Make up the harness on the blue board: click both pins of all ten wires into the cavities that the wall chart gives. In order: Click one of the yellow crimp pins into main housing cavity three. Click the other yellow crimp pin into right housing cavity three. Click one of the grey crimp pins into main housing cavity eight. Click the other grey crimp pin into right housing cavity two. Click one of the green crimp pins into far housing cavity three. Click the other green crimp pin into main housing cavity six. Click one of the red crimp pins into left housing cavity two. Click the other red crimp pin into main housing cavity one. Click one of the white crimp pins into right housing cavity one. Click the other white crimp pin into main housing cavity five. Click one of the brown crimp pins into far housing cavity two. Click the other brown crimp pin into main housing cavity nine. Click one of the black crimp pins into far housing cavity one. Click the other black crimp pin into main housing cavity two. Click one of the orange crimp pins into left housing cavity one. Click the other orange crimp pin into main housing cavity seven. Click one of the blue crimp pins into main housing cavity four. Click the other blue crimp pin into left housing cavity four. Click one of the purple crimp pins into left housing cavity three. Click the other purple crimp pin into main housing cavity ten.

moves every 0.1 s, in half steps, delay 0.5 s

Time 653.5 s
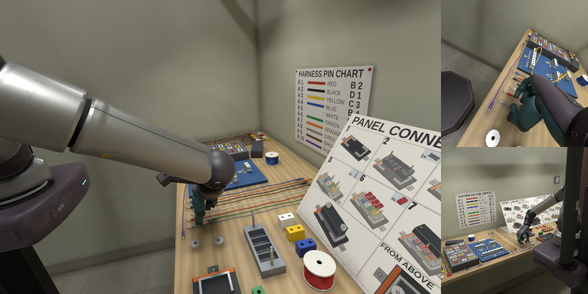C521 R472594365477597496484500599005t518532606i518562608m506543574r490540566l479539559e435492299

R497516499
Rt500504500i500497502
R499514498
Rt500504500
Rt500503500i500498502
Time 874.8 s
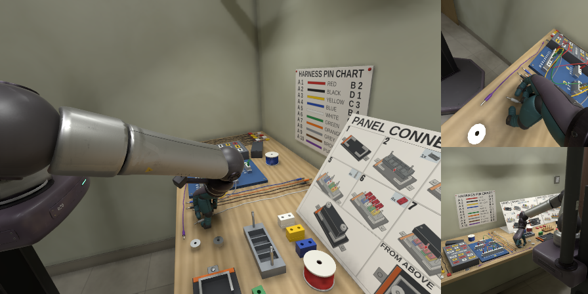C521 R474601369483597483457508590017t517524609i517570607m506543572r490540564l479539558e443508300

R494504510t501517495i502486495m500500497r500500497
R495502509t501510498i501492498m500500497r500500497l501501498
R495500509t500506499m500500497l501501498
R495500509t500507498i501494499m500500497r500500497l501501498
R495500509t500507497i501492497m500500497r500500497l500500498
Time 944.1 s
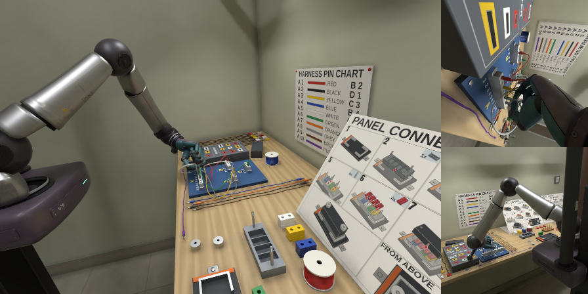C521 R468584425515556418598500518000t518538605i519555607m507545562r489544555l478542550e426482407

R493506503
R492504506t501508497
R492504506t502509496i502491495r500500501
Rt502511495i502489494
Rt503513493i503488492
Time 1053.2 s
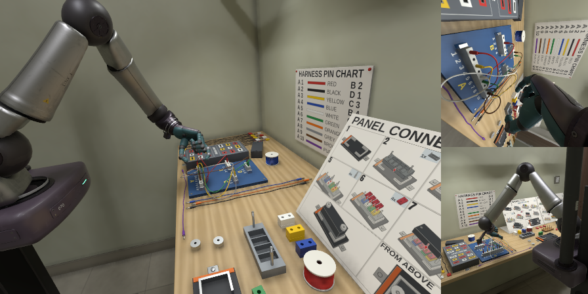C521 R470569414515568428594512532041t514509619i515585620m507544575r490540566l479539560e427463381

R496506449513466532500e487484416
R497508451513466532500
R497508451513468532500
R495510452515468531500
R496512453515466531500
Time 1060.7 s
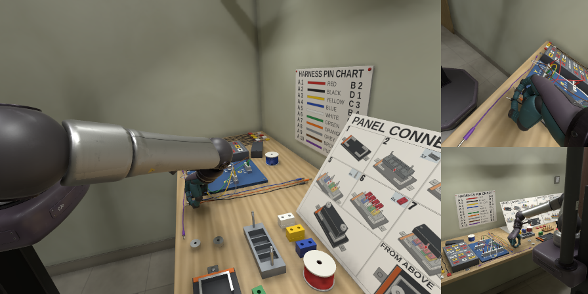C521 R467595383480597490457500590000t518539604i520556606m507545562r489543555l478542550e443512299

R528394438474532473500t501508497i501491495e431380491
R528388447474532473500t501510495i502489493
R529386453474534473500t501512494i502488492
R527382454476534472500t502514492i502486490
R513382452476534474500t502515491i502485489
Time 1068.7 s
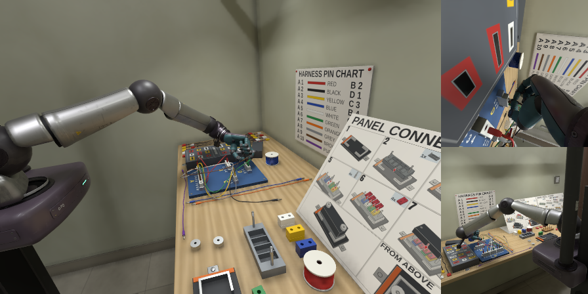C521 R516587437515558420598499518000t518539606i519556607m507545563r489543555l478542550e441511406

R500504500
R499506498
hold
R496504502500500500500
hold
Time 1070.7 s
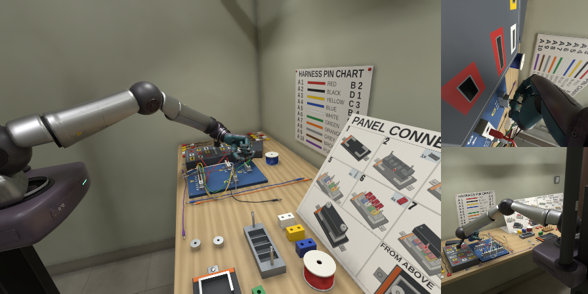C521 R516588438515557419598500518000t517539606i519556607m507545563r489543555l478542550e441512406

R499494498t501500500i500499500
R500488496503500501500t500498500i500502500
R504480494507500501500t500496500i500504500
R505474491509500500500
R505474491509500500500e509476478
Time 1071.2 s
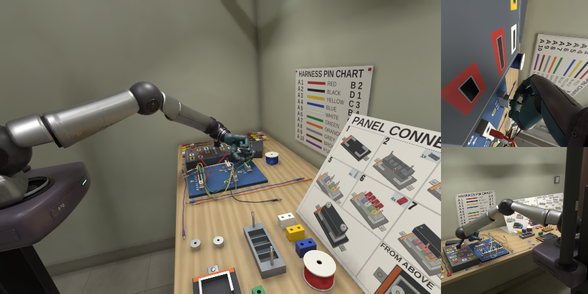C521 R516588438515557419598500518000t517539606i519556607m507545563r489543555l478542550e441512406

R503480492t500498500m500499504r500499502l500499501
R502490495503500501500i499501500m500498507r500498506l501498505
Rm500498507r500499505l501497505
Rt500505501i500496501m499500508r500498509l501498508
hold
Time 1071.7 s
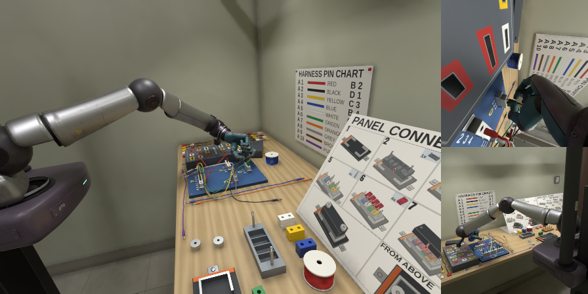C521 R516586437515560421598500518001t518536606i519559607m507545563r489543555l478542550e442509405

Rt500504500
Rt500502500i501495500m500500501
R498500496i501495500
Rt500501500i500495500
Rt500496500i500495499
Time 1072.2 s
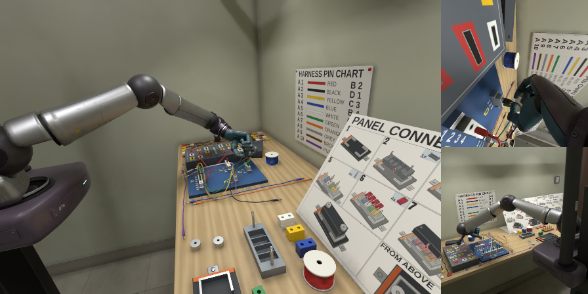C521 R517584437514561422598500518002t517535606i518560607m507543571r490541562l479539556e443507403

Ri501495498
Rt501504498i501496497r500500499
R496506497t502513493i502491493m500500498r500500497l500500498
R495512498t502517491i502488491m500500497l501500497
R495518498m500500497r500500497
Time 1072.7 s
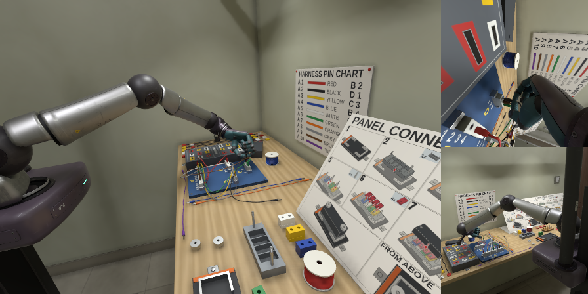C521 R517584437514561422598500518000t517539607i519553609m506543574r490540566l479539560e443507402

R493524499t502512494i502490493m500500497r500500497l501501497
R490528498t501509496i501492496m500500497r500500497
R489528496t501505498i501495497m500500497r500500497l500500498
R491522495t501503500i501497499r500501499l500500499
R489522496t501503499i500496498
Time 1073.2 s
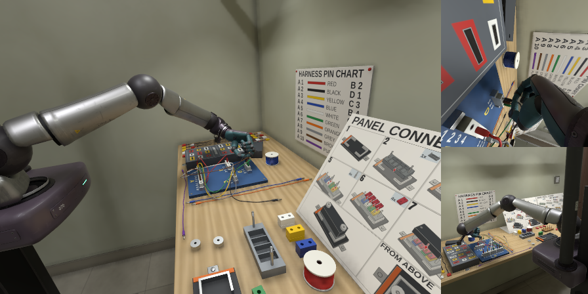C521 R517584436514561422598500518000t518539605i520550607m506543573r490540565l478539559e443507403

R490520498t501504499i500495498m500500501l500500501
R492520502
R494518501t502505499i501493497
R497516499
Rt504506498i501491495l501500500
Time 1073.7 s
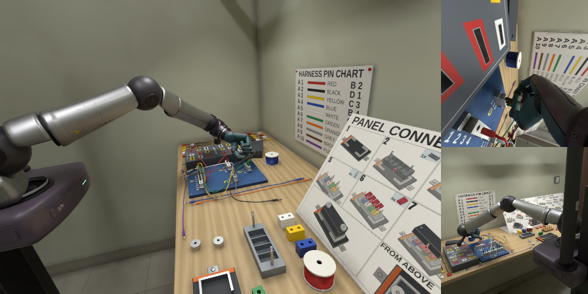C521 R517586436515562423598499518000t517541605i520551607m506543568r490540560l479540555e443508403

R499516498
Rt504507497i501490494m500501499l501500499
hold
Rt505508497i500489493r500501499l500501499
R495514498
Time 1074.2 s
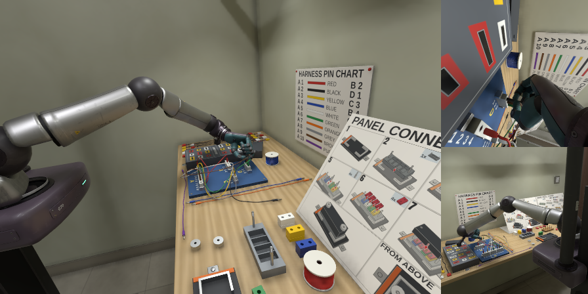C521 R516587437515562423598499518000t514541604i519552608m506543569r490541561l478540555e443509403

Rt505509497i501488493m500500499r500501499
hold
Rt506510496i503488492m500500498r500500499l500500499
hold
hold
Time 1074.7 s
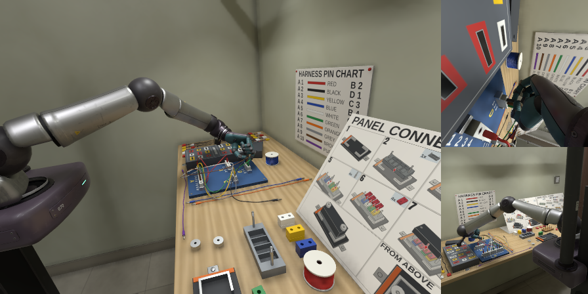C521 R517587437515562423598499518000t514541603i520552608m506544568r490541560l479540555e443509403

Rt506511495i503488491m500500499r500501499l500500499
hold
Rt506512495i503487491r500501498
Rt506512494i503486490m500500499l501501499
hold
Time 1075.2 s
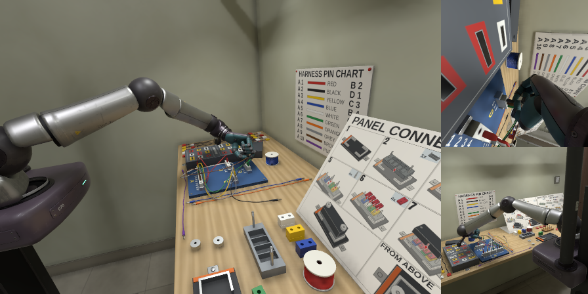C521 R517587437515562423598499518000t513542603i519551607m506544566r490542559l478541554e443509403

Rt507514493i503485489
hold
Rt507515492i503484488m500501499r500500499l500500499
hold
hold
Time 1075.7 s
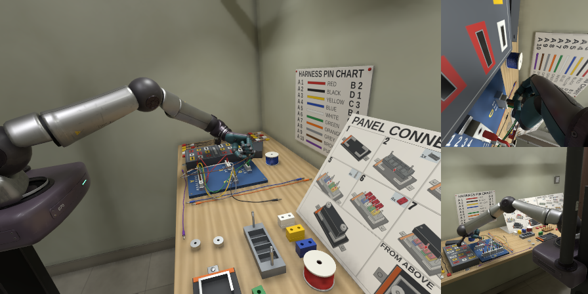C521 R517587437515562423598499518000t513542603i519550607m506544565r490543557l478541552e443509403

hold
Rt508514492m500500499
hold
Ri503484488
hold
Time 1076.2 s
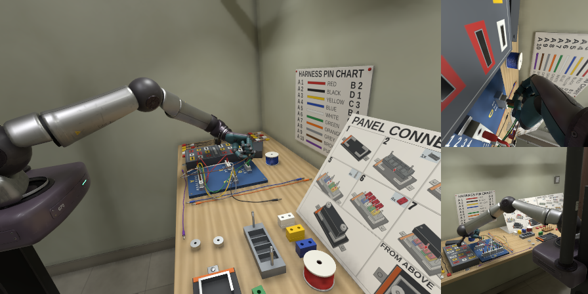C521 R517587437515562423598499518000t512544604i520550607m506545564r490543557l478542551e443509403

hold
hold
hold
hold
R491502500
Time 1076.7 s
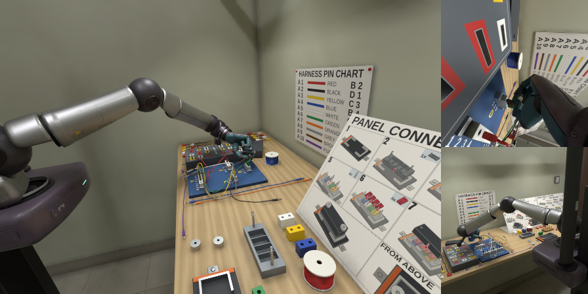C521 R517587436515562423598499518000t512545603i520549607m506545563r490543556l478542551e443509403

R491494500
R491492500t507508495i502490492m500499503r500500502l500499501
Rt505497500i500502498m500498507r500497504l500499503
R493494499t505489503i498511501m500499507r500497507l501498507
Rt505487503i498513501m500500508r500498507
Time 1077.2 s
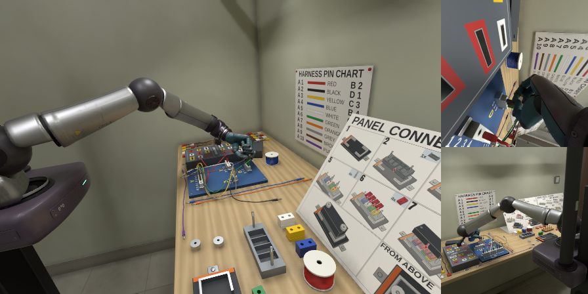C521 R517587436515562423598499518000t512545603i520549607m506545563r490543556l478542551e443509403

Rt505487503i498512502
Rt503491502i499505501m500499503r500501503l500500502
Rt501498500i500501500m500500502l500500502
R499498498t499502500i500498500
R499496503
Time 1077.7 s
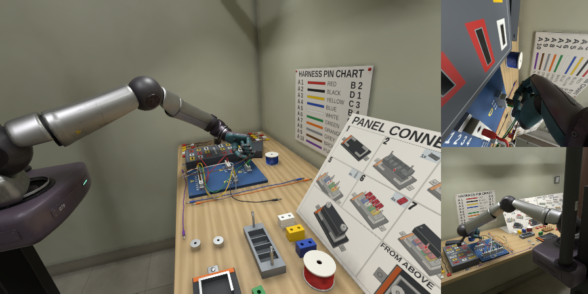C521 R517586436514561422598500518000t514542604i520552606m506543568r490540560l478540554e443508403

R497492508
R495484518
R493470523
R491442528
R492416526502502499500
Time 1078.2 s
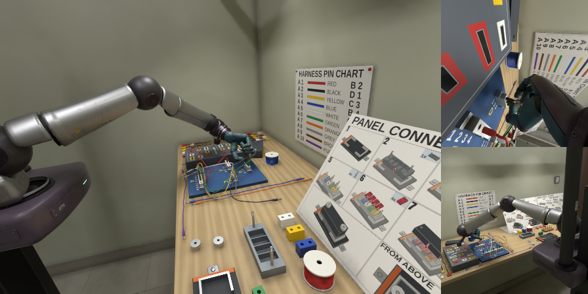C521 R516586437514561422598500518007t518531607i518563608m506543574r490541566l479539560e442508403

R496416506514510496500e497458488
R503430479525520492500e509450467
R509454454532528489500e519452451
R511466444534532488500
R509478440534534488500
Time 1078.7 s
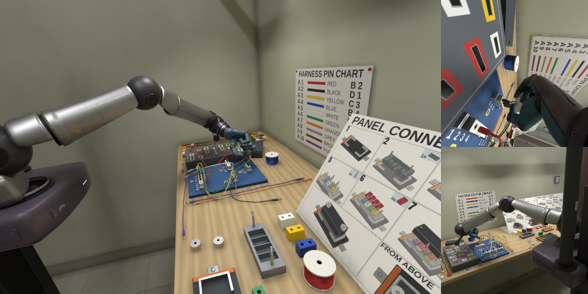C521 R516582440514561422598500518005t518532607i518561608m507544574r490541566l479539560e441507405

R510486438533534486500
R510494433533536486500
R510500433533536486500
R510502433533538486500
R510504433531538485500
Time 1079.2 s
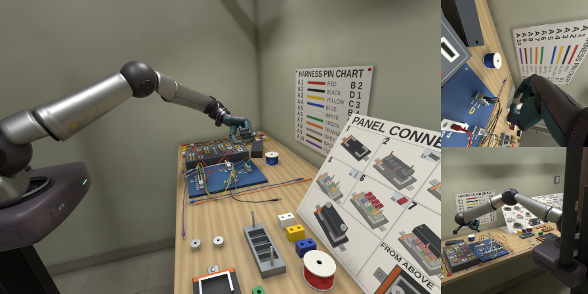C521 R516569437508572432600493504005t518532607i518561608m507544574r490541566l479539560e442497399

R510504433531538485500e517484448
R511504435529538486500
R511504435529538486500
R511506435526540485500
R510506433526540485500
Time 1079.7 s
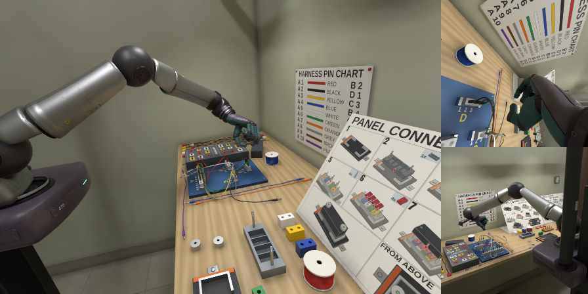C521 R519569425501587450596486477005t518532607i518561608m507544574r490541566l479539560e445489388

R510506433524542486500
R509506436524542484500
R509508436524542484500
R510512438522542485500e511502462
R508518438522544485500
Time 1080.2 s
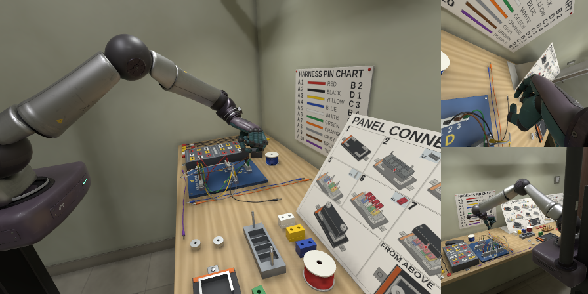C521 R521570414499595468586484451005t518532607i518561608m507544574r490541566l479539560e448486377

R508526443519544484500
R507532446519544484500
R506540453516544483500
R505546455516544483500
R504550463515546484500
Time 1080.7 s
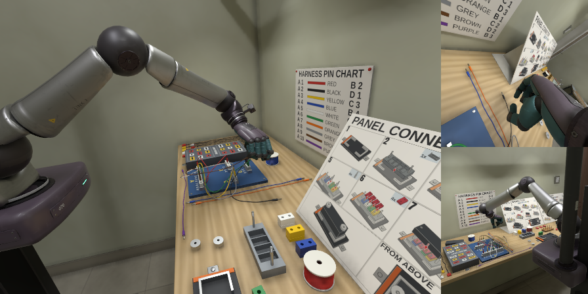C521 R524572400503599486563487423005t518532607i518561608m507544574r490541566l479539560e449483369

R503554465515546484500e521540492
R502560468513542485500e522546494
R503562470511538486500e522548494
R502546477506526490500
R500526487
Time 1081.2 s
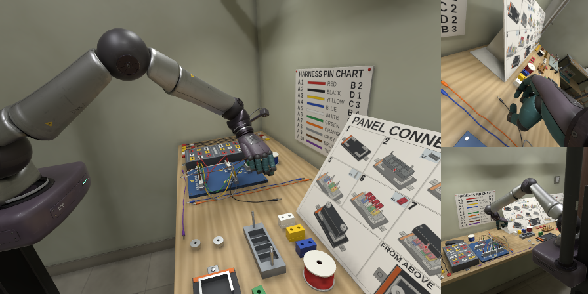C521 R526580390512599497534493406005t518532607i518561608m507544574r490541566l479539560e451486365

hold
hold
hold
R510514502500504500500
R518528505500508500500
